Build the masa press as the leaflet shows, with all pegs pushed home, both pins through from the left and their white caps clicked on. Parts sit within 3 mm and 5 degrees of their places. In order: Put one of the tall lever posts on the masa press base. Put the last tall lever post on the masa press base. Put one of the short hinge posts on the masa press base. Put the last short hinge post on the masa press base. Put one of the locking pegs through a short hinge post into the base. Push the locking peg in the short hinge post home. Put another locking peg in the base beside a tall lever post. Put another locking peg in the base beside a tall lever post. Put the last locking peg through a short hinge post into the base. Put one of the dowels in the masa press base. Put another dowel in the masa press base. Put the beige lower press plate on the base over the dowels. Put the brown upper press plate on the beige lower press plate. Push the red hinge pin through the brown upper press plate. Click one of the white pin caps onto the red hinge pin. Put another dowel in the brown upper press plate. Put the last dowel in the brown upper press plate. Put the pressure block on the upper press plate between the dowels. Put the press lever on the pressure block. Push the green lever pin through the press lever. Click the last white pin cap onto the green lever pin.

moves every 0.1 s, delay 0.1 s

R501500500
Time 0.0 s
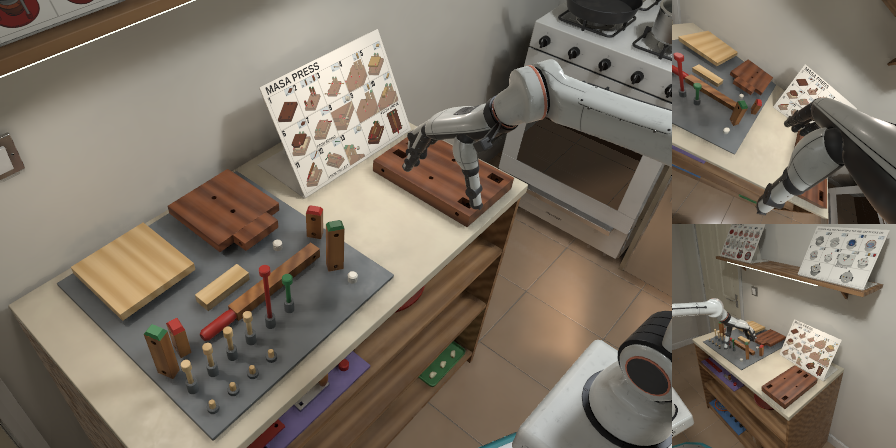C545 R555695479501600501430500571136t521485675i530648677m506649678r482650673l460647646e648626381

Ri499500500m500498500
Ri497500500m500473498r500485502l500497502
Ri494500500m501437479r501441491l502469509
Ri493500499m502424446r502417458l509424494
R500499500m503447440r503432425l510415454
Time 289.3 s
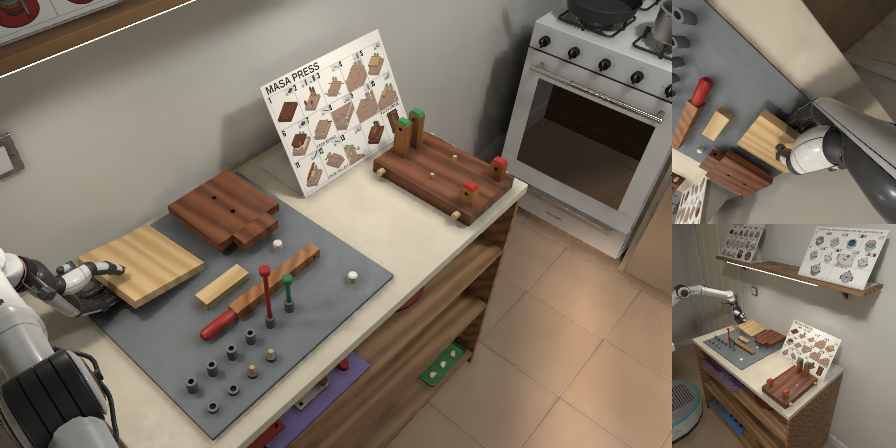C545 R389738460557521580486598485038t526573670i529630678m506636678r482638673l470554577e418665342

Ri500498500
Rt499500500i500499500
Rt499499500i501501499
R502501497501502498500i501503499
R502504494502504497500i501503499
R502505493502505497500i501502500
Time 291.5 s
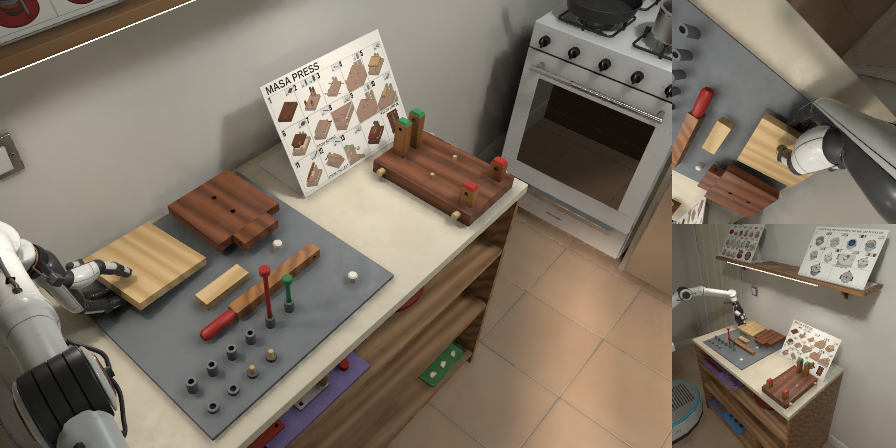C545 R392741460561533573479595475039t524572670i527629679m505637678r482638673l470554577e420669346

Ri503502499m500498500
Ri506505498m501500501
Rt505522487i506506498
Rt506523486i506507498
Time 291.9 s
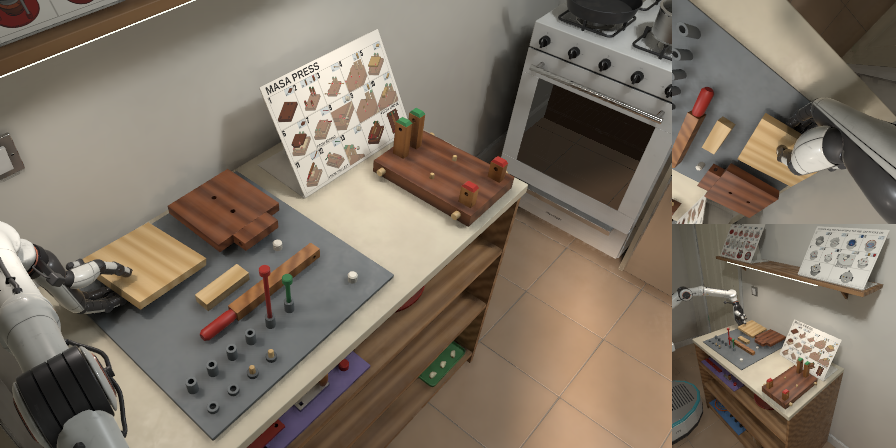C545 R392741460561532573479595476038t525573670i531630678m505636677r482638673l470554577e420669346

Rt505520486i502507499
Rt502509492i498502500
Rt501504496i493495502
Ri493495502
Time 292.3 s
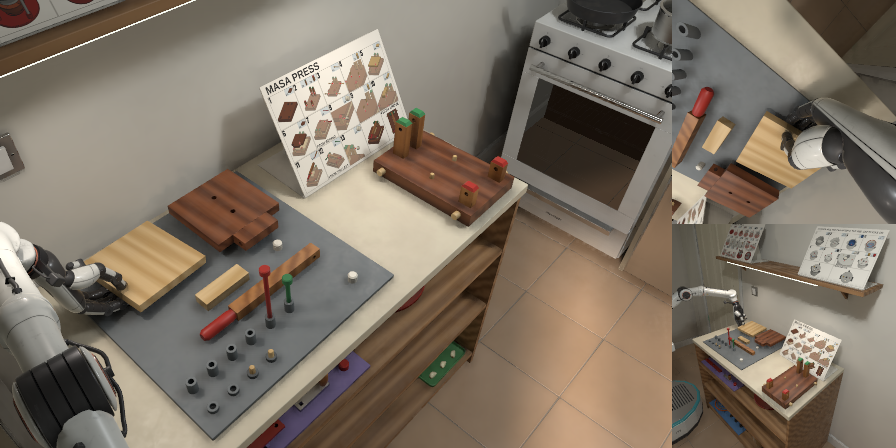C545 R392741460561532573479595476018t531597654i533637676m506636677r482638673l470554577e420669346

Rt500501498i494495502
Rt500491505i496491502
Rt496492504i500488501
Rt495493505i504491501
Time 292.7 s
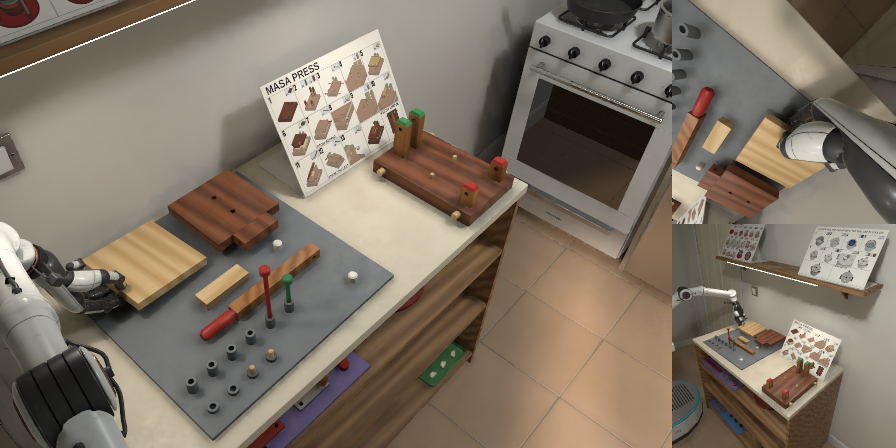C545 R392741460561532573479595476020t531592657i525630679m506636677r482638673l470554577e420669346

Rt497492505i506499500
Rt500491505i506505498l501500500
Rt494501500i500507498l501500500
Rt503509495i498504499
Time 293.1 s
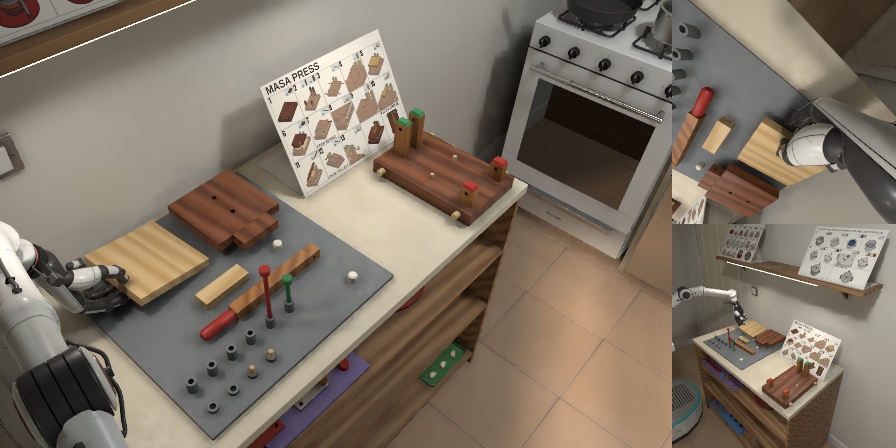C545 R392741460561532573479595476029t527582663i532629678m506636677r482638673l470554577e420669346

R500499498t509515491
R499499498t511514489
R498499497t505507494
R497499496t501506495i500498501
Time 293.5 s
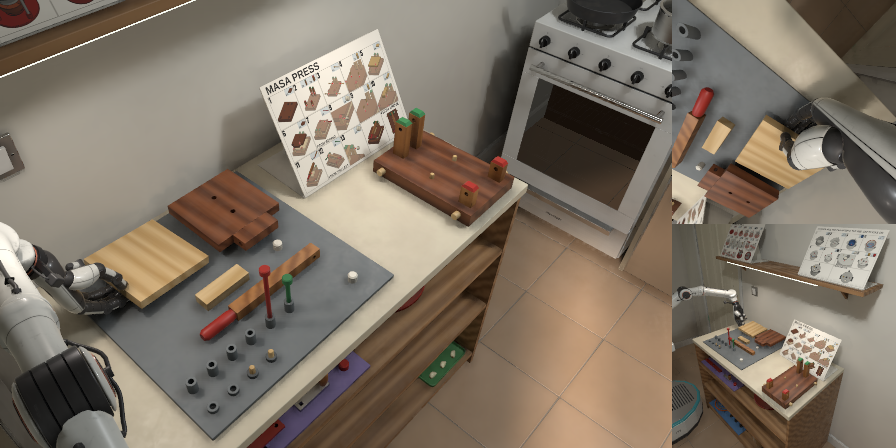C545 R392741460561532573479595476016t534597654i530633677m506636677r482638673l471554577e419669346

R496499494t499504496i500496502
R496499494t492495503i501495502
R496499493t489494504i501492501l501501500
R497498493t490493504i501494500
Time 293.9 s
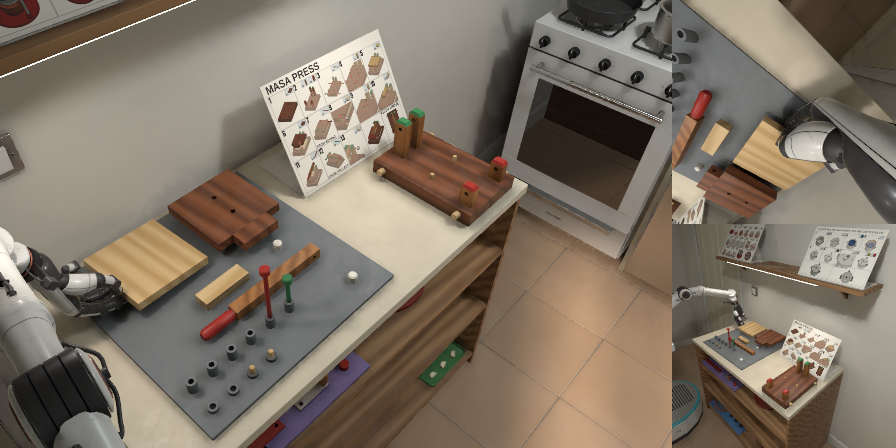C545 R390741458561532573479595476017t531595654i530631679m506636677r482638673l471554577e418668345

R497498494t496492505i500501499
R497499495t498492505l502500500
R497499496t499497503l502500500
R498499497t502500501i499502500l501500500
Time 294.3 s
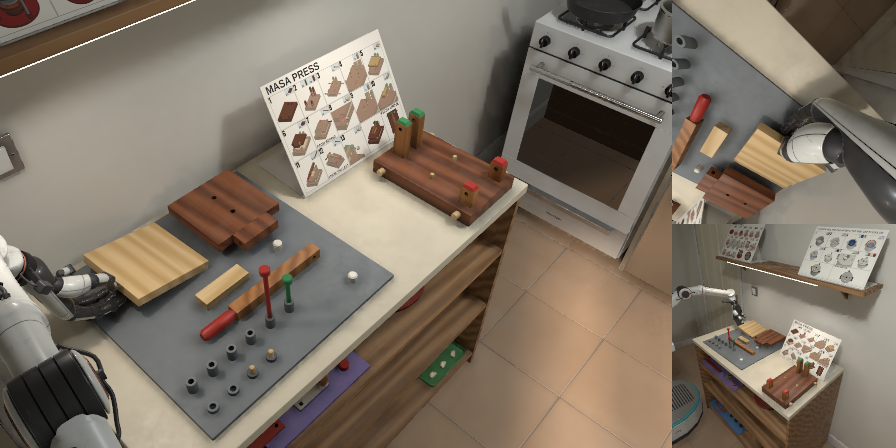C545 R388740455561532573479595476025t524586661i530630678m506636677r482638673l472554577e418668344

Rt510506497l499500500
Rt514510493
R501499499t511509493l498499500
Rt505505495
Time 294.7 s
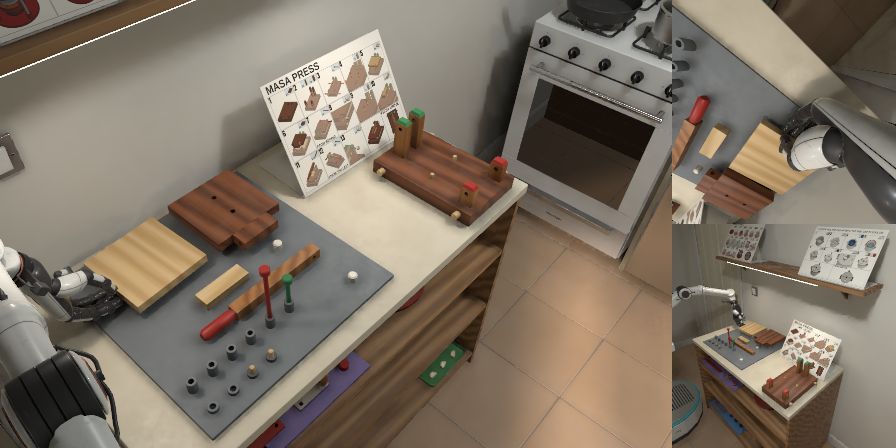C545 R388740455561532573479595476018t535594656i530631678m506636677r482638673l472554577e418668344

hold
R501498499t495474513i500480499m500478500r500477500l501495517
R499494497t489425523i500486499m500481500r500481500l498508557
R498489496t487424520i500496499m500492500r500492499l492549575
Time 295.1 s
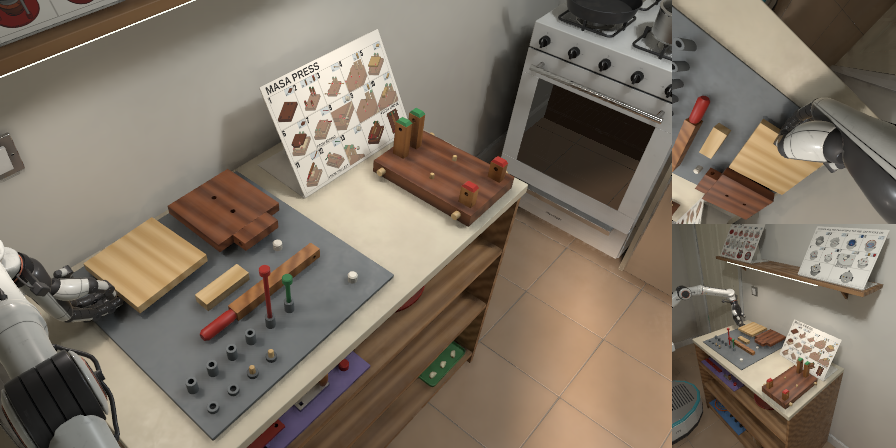C545 R388740455561532573479595476018t536582662i530620678m506624678r482624673l472548589e418667344

R498484497498497502500t489443508i500510500m500508500r500508500l496576554
R501482500496495503500t496475500r500508500l500560516
R506480504494491505500t497487499i500505500l498528498
R510482509492489506500t499493499m500501500l499512497
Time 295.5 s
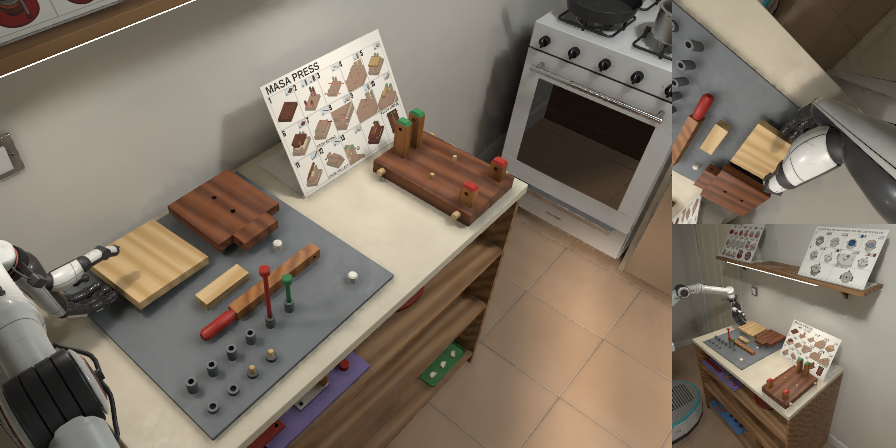C545 R387734454556537575478593471094t524511677i530626678m506627678r482627673l462621656e421662342

R514486515492489505500t497496500
R516494522494491504500l500504499
R518498526495492503500
R519500526495492502500
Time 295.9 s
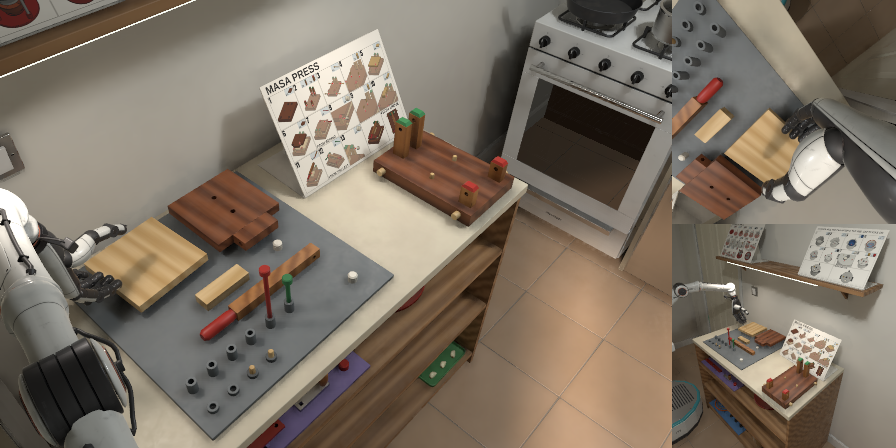C545 R391730462541548578477588457100t521506677i530627678m506627678r482628673l461629654e427662346

R519500524496493502500
R518501522497494502500
R513501517497495502500
R509500512498496501500
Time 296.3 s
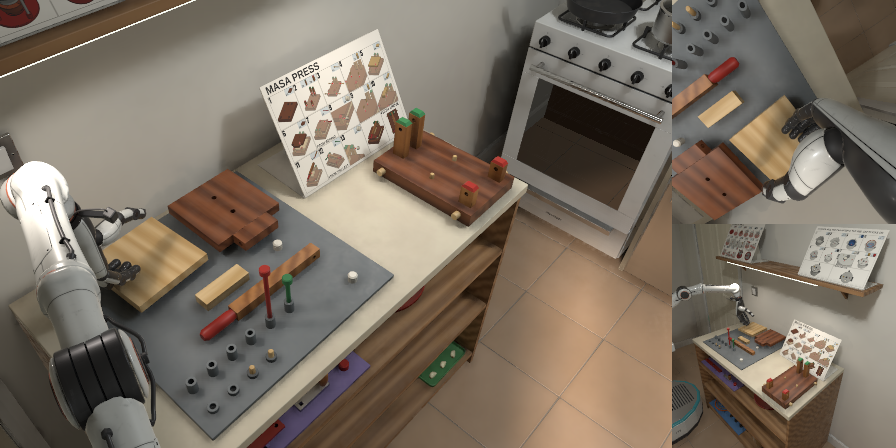C545 R399731473531555578479584449100t521506677i530627678m506627678r482628673l461629654e431667353

R505499505
hold
hold
hold
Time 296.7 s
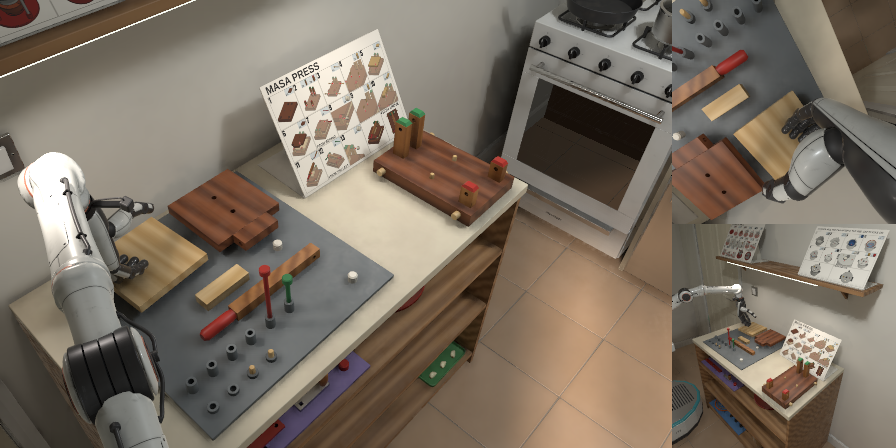C545 R400731475529556578480583447100t521506677i530627678m506627678r482628673l461629654e432668354

hold
Rt500511500l497504499
Rt499528500l495497501
Rt496525500l497488504
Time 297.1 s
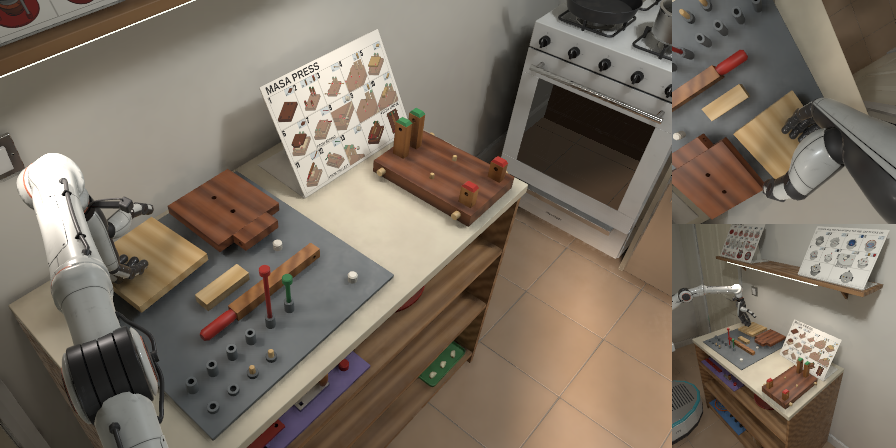C545 R400731475529556578480583448088t521518677i530627678m506627678r482628673l458630654e431668354

Rt498523499l498488504
Rt501521498l498487503
Rt503520498l499487502
Rt503519497l499487502
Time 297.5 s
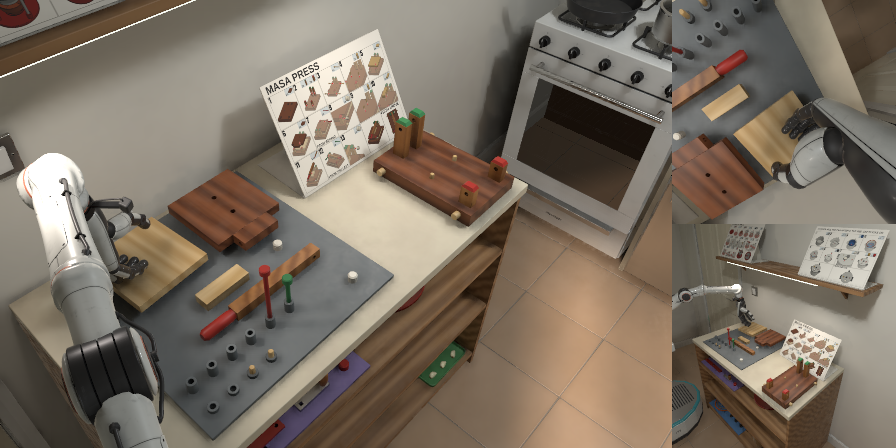C545 R400731475529556578480583448058t520548675i530627678m506627678r482628673l456612659e431668354

Rt503518497l500487501
Rt503515497l501488500
Rl503488500
Rl504489499
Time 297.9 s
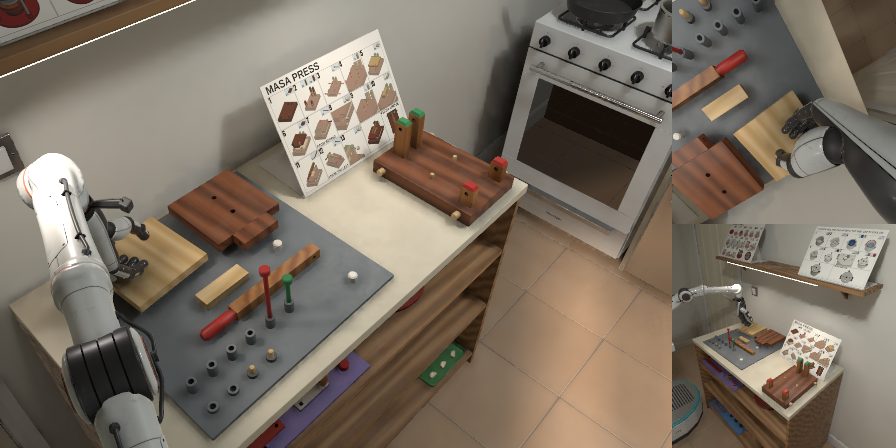C545 R400731475529556578480583448039t524567672i530627678m506627678r482628673l457595660e431668354

Rt500501500l504489499
R501500501l504489498
R504504507499500501500l504489498
R507510513l505490497
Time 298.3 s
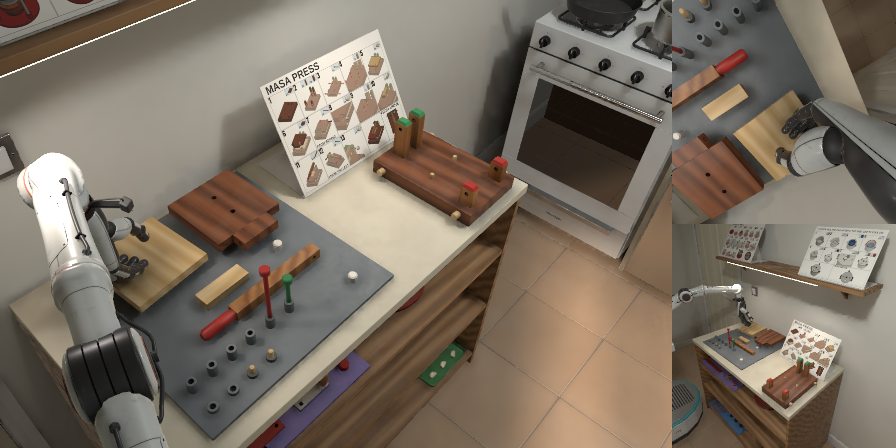C545 R400732476528557577480582447038t524568672i530627678m506627678r482628673l462581658e431670355

R507512511t500499500l505490497
R503509505l504490496
R501505501l504490496
Rl504490495
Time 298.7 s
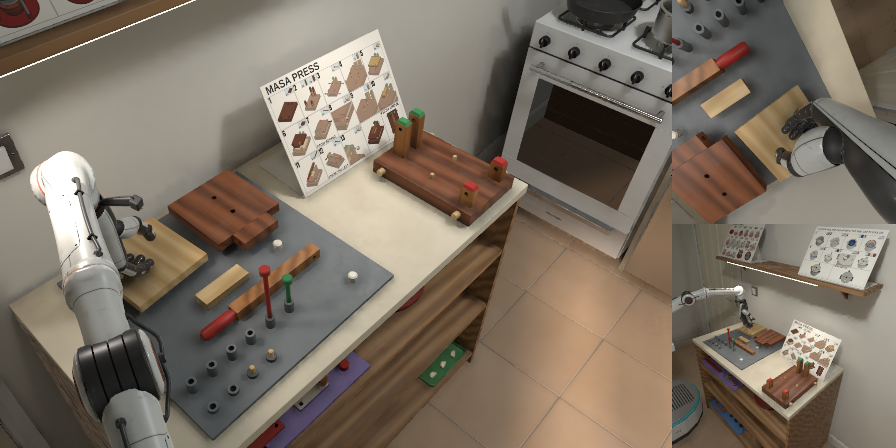C545 R402735479528558577479582446037t524567672i530627678m506623678r482628673l468567653e432675358

R500504499l504490495
R498503497l504491495
R496503495l504491494
R494503492l503492494
